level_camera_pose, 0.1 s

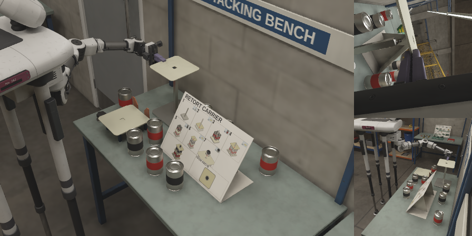R -70 957 1754, 64 0 -77, 0 -100 0, 2. Base. Camera 2040, 0 60 80, 100 0 0
R482739689564500423500400500002 B500500500

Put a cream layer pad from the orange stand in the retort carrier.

R482739688564500423500400500000 B505517485
